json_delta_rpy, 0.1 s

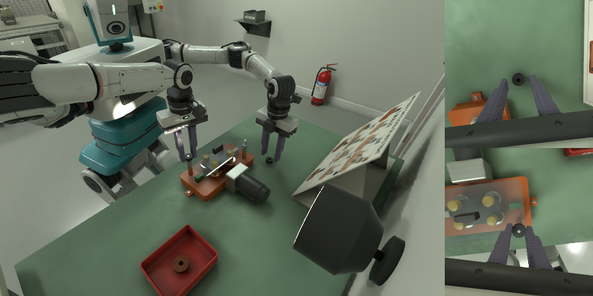R 358 -90 114, -1 0 -100, -53 -85 0, 27. L 571 113 40, 0 0 -100, 95 -32 0, 44. Base. Camera 692 -508 575, -35 69 -64, 89 45 -1

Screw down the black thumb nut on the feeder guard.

{"right": {"grip": 0.33}}
